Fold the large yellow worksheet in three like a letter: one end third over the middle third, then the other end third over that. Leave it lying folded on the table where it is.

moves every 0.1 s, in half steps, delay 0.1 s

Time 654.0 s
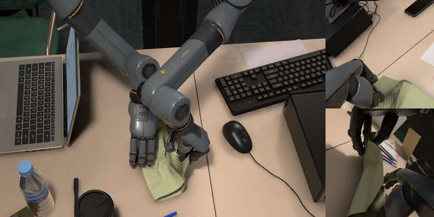C554 R488793435490599495503496400096t517487622i529606623m506607625r482607621e429688493 L512784417467594498406467496000t513457623i524450625m506447627r487452621e545715497

hold
hold
hold
hold
hold
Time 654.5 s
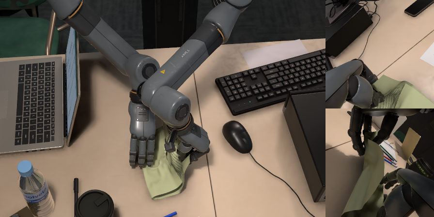C554 R488793435490599495503496400096t517487622i529606623m506607625r482607621e429688493 L512784417467594498406467496000t513457623i524450625m506447627r487452621e545715497

hold
hold
hold
hold
hold
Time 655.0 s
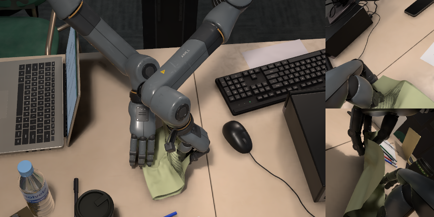C554 R488793435490599495503496400096t517487622i529606623m506607625r482607621e429688493 L512784417467594498406467496000t513457623i524450625m506447627r487452621e545715497

hold
hold
hold
hold
hold
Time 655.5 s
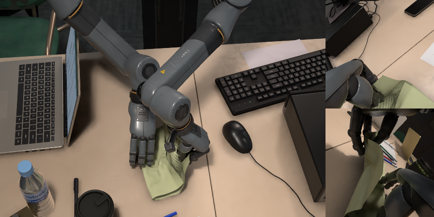C554 R488793435490599495503496400096t517487622i529606623m506607625r482607621e429688493 L512784417467594498406467496000t513457623i524450625m506446627r487452621e545715497

hold
hold
hold
hold
hold
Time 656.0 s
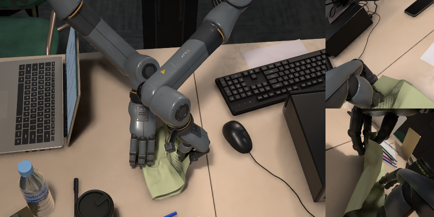C554 R488793435490599495503496400096t517487622i529606623m506607625r482607621e429688493 L512784417467594498406467496000t513457623i524450625m506446627r487452621e545715497

hold
hold
hold
hold
hold
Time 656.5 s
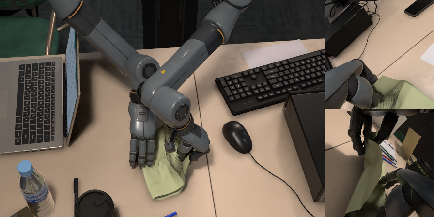C554 R488793435490599495503496400096t517487622i529606623m506607625r482607621e429688493 L512784417467594498406467496000t513457623i524450625m506447627r487452621e545715497

hold
hold
hold
hold
hold
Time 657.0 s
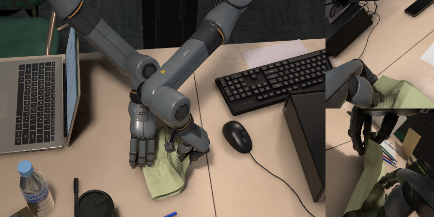C554 R488793435490599495503496400096t517487622i529606623m506607625r482607621e429688493 L512784417467594498406467496000t513457623i524450625m506447627r487452621e545715497

hold
hold
hold
hold
hold
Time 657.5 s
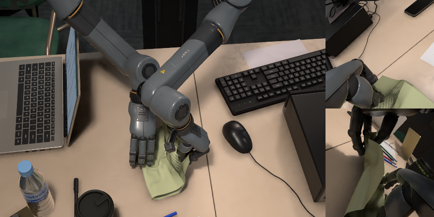C554 R488793435490599495503496400096t517487622i529606623m506607625r482607621e429688493 L512784417467594498406467496000t513457623i524450625m506447627r487452621e545715497

hold
hold
hold
hold
hold
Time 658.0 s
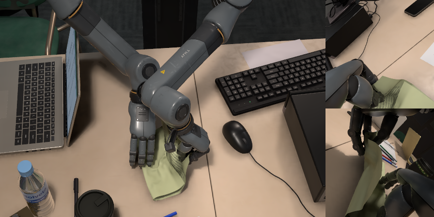C554 R488793435490599495503496400096t517487622i529606623m506607625r482607621e429688493 L512784417467594498406467496000t513457623i524450625m506447627r487452621e545715497

hold
hold
hold
hold
hold
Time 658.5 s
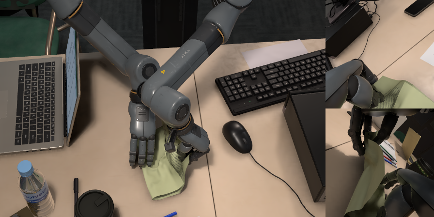C554 R488793435490599495503496400096t517487622i529606623m506607625r482607621e429688493 L512784417467594498406467496000t513457623i524450625m506447627r487452621e545715497

hold
hold
hold
hold
hold
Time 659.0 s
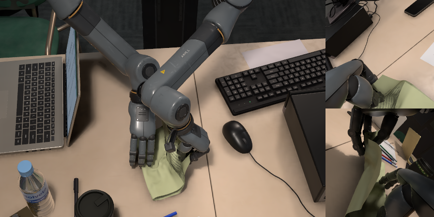C554 R488793435490599495503496400096t517487622i529606623m506607625r482607621e429688493 L512784417467594498406467496000t513457623i524450625m506447627r487452621e545715497

hold
hold
hold
hold
hold
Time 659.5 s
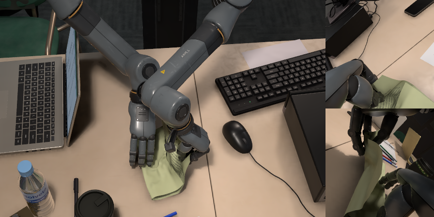C554 R488793435490599495503496400096t517487622i529606623m506607625r482607621e429688493 L512784417467594498406467496000t513457623i524450625m506447627r487452621e545715497

hold
hold
hold
hold
hold
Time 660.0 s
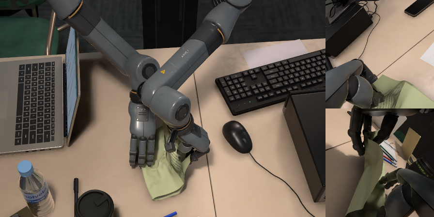C554 R488793435490599495503496400096t517487622i529606623m506607625r482607621e429688493 L512784417467594498406467496000t513457623i524450625m506447627r487452621e545715497

hold
hold
hold
hold
hold
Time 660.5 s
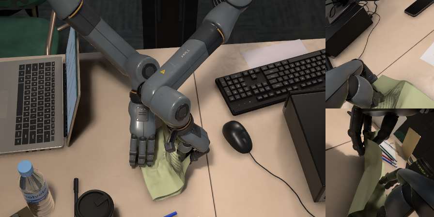C554 R488793435490599495503496400096t517487622i529606623m506607625r482607621e429688493 L512784417467594498406467496000t513457623i524450625m506447627r487452621e545715497

hold
hold
hold
hold
hold
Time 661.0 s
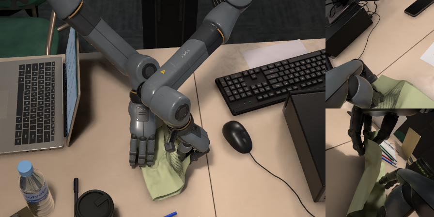C554 R488793435490599495503496400096t517487622i529606623m506607625r482607621e429688493 L512784417467594498406467496000t513457623i524450625m506447627r487452621e545715497

hold
hold
hold
hold
hold
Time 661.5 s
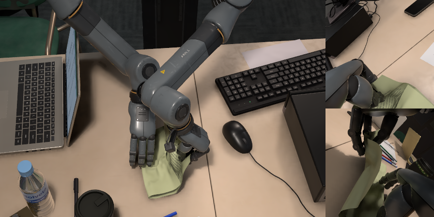C554 R488793435490599495503496400096t517487622i529606623m506607625r482607621e429688493 L512784417467594498406467496000t513457622i524450625m506447627r487452621e545715497

hold
hold
hold
hold
hold
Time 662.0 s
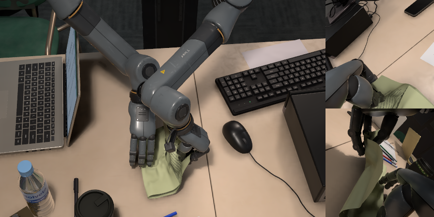C554 R488793435490599495503496400096t517487622i529606623m506607625r482607621e429688493 L512784417467594498406467496000t514457622i524450625m506447627r487452621e545715497

hold
hold
hold
hold
hold
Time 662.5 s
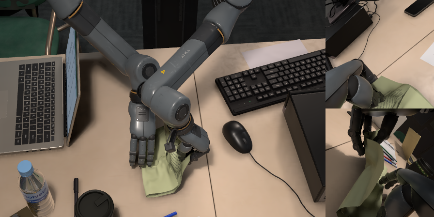C554 R488793435490599495503496400096t517487622i529606623m506607625r482607621e429688493 L512784417467594498406467496000t513457622i524450625m506447627r487452621e545715497

hold
hold
hold
hold
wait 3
R500488500
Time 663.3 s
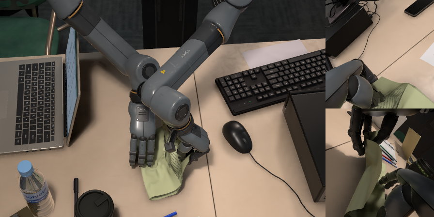C554 R488793435490599495503496400096t517487622i529606623m506607625r482607621e429688493 L512784417467594498406467496000t514457622i524450625m506447627r487452621e545715497

R500476500501500502500
R493478493500500507500
R483490487499500513500e510484496
R466496472498500515500e516484495
R454498461499500517500e508492497
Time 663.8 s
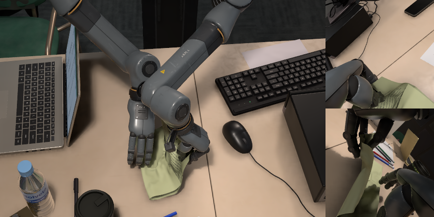C554 R486789434485599495504495400096t517487622i529606623m506607625r482607621e429685492 L512784417467594498406467496000t514457622i524450625m506447627r487452621e545715497

R454498458498500520500e502508499
R463502464497500518500e502518499
R478514476499500513500e507522496
R491526487
R497532492
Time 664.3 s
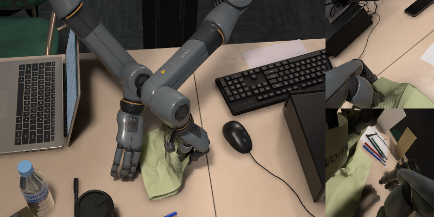C554 R476790424470595494504495400096t517487622i529606623m506607625r482607621e431687492 L512784417467595498406467496000t514457622i524450625m506447627r487452621e545715497

R500532496499500498500
R502520499500500496500
R503506498501500494500
R508502502500500493500
R514502503500500493500
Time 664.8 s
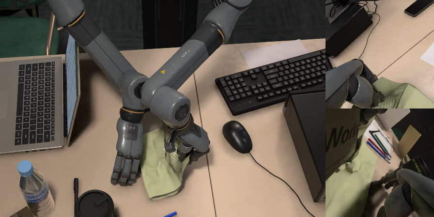C554 R476796423472596494504495400096t516487622i529606623m506607625r482607621e432692492 L512784417467594498406467496000t514457622i524450625m506447627r487452621e545715497

R518500503500500493500
R524502504500500493500
R529502505500500493500
R532502506500500493500t502501500
R536502508500500493500e514504496
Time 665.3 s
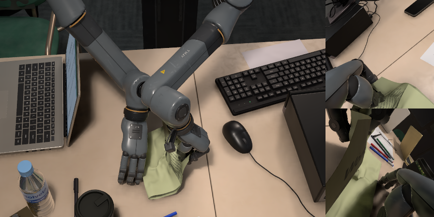C554 R481796424478598495504496400096t516487622i529606623m506607625r482607621e432693492 L512784417467594498406467496000t514457622i524450625m506447627r487452621e545715497

R537502510500500493500e514504496
R534502509500500493500t503500501e512502497
R526502507e511502498
R515502505e503506501
Re498506501
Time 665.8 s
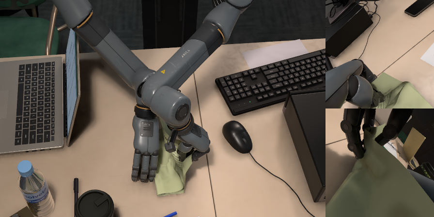C554 R490797426484599496504496400096t517487622i529606623m506607625r482607621e435694491 L512784417467594498406467496000t514457622i524450625m506447627r487452621e545715497

hold
hold
Rt503501501i500501500
hold
Rt503501500
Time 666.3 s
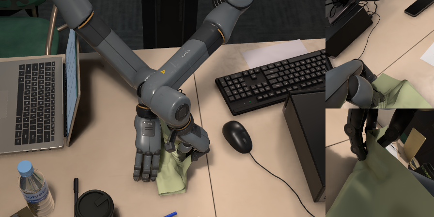C554 R491797426484599496504496400096t517487622i529606623m506607625r482607621e435694491 L512784417467594498406467496000t514457622i524450625m506447627r487452621e546715497

hold
Rt502501500
Ri500499500
hold
hold
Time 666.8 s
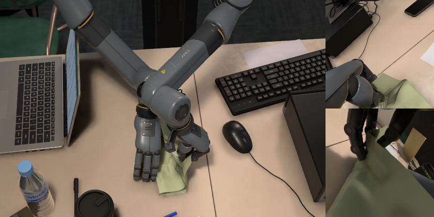C554 R491797426484599496504496400096t517488621i529606623m506607625r482607621e435694491 L512784417467594498406467496000t514457622i524450625m506447627r487452621e546715497

hold
Rt501500501
hold
hold
hold
hold
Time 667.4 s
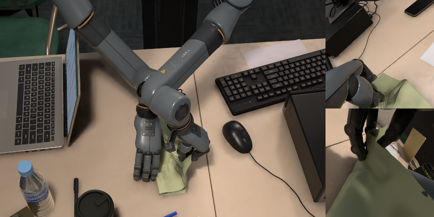C554 R491797426484599496504496400096t517487622i529606623m506607625r482607621e435694491 L512784417467594498406467496000t513457622i524450625m506447627r487452621e546715497

hold
hold
hold
hold
hold
hold
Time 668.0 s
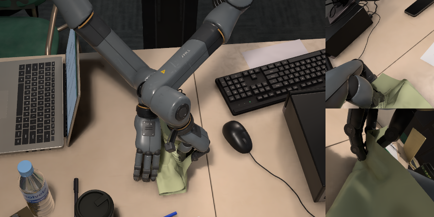C554 R491797426484599496504496400096t517487622i529606623m506607625r482607621e435694491 L512784417467594498406467496000t513457622i524450625m506447627r487452621e546715497

Rt501500500
hold
Rt501499499
hold
Rt501498499
Rt501497499
Rt500496498
Rt500495498
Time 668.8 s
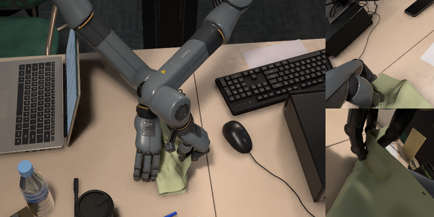C554 R491797426484599496504496400096t517486621i529606623m506607625r482607621e435694491 L512784417467594498406467496000t513457622i524450625m506447627r487452621e546715497

hold
hold
Rt500500499
Rt500501500
Rt500502500
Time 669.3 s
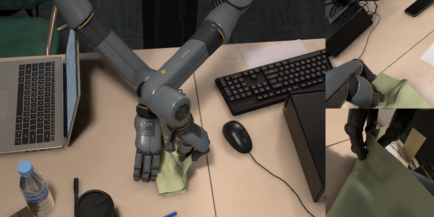C554 R491797426484599495504496400096t517481618i529606623m506607625r482607621e435694491 L512784417467594498406467496000t513457622i524450625m506447627r487452621e546715497

Rt500505503
Rt500505503
Rt500505503i500499500
R500500500t501505502i500498501
Rt501505501i500500501
Ri500501500
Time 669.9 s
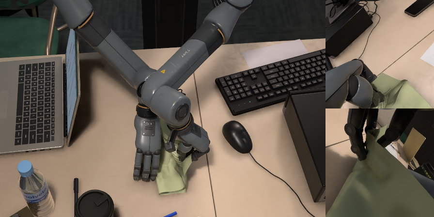C554 R491797426484599496504496400096t516486621i529605623m506607625r482607621e435694491 L512784417467594498406467496000t513457622i524450625m506447627r487452621e546715497

Rt501504501
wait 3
Ri500502499
hold
Ri500503499
Rt501502501
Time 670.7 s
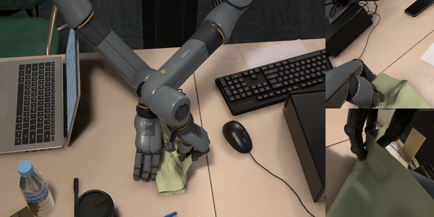C554 R491796426484599496504496400096t517488622i529604624m506607625r482607621e435694491 L512784417467594498406467496000t513457622i524450625m506447627r487452621e545715497

Ri500504498
Ri500502499
Ri500501500
Ri500501500
hold
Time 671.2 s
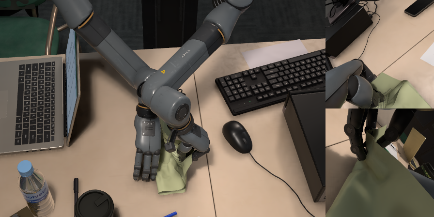C554 R491796426484599496504496400096t517488622i529606623m506607625r482607621e435694491 L512784417467594498406467496000t513457622i524450625m506447627r487452621e546715497

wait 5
Ri500502499
Rt502503500
hold
hold
Rt502504502i500504499
Rt501504501
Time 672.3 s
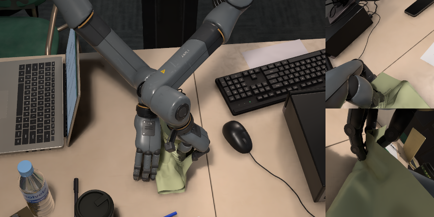C554 R491796426484599496504496400096t517488621i529604624m506607625r482607621e435694491 L512784417467594498406467496000t513457622i524450625m506447627r487452621e545715497

Rt501505501
Ri500501500
Rt501504501i500499501
Rt501502500
hold
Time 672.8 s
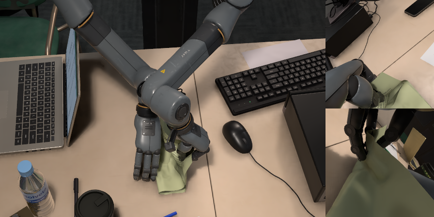C554 R491796426484599496504497400096t517490622i529607623m506607625r482607621e435694491 L512783417467594498406467496000t513457622i524450625m506447627r487452621e545715497

hold
Rt501503501
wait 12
Rt501502500
hold
Rt501503501
Rt501502500
hold
hold
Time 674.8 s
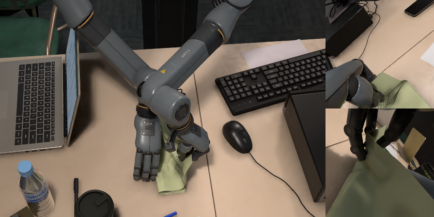C554 R491796426484599496504497400096t517489621i529606623m506607625r482607621e435694491 L512784417467594498406467496000t513457622i524450625m506447627r487452621e545715497

Rt501503501
hold
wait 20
L497500499499500503500
L494502499500500507500t507474488i499518492m500513493r500499500
L496502498500500507500t505491496i500504497m500503496r499494500
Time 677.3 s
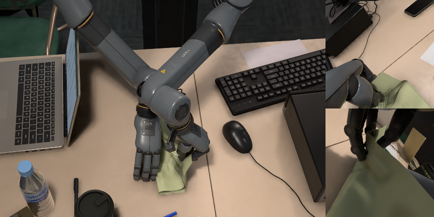C554 R491796426484599496504497400096t517490622i529606623m506607625r482607621e435694491 L512783417467594498406466496000t513457622i524450625m506447627r487452621e546716497

L496502500500500507500t504500500i500496500m500501497r500495500
L496502500501500509500t504509501i501491500m500494498r499492500
L494502499501500509500t504507502i501495500m500499498r500497500
L494502499500500507500t503511501i501491499m500494499r499493500
L494502499500500507500t500507500i501493500m500494500r499493500
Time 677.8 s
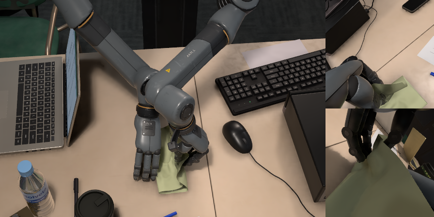C554 R491796426484599496504497400096t517490622i529606623m506607625r482607621e435694491 L510784417460591498409459496003t517463623i524443625m506443624r487444621e549717497

hold
L500502500499500503500i500498501
hold
hold
L499500498
